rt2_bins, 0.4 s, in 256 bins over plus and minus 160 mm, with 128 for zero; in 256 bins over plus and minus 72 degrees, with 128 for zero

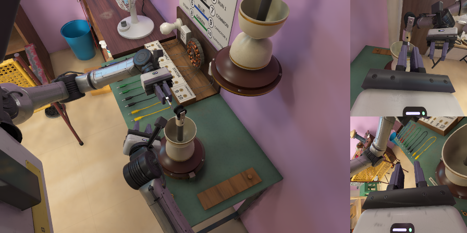R 368 142 242, 26 89 -38, 81 -42 -41, 26. L 477 200 275, -1 -100 -1, -100 1 2, 12. Base. Camera 308 -250 866, 23 52 -83, 90 -43 -2

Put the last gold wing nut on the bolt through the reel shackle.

0 128 104 100 102 129 139 196 130 117 127 128 127 128 255 128 128 128
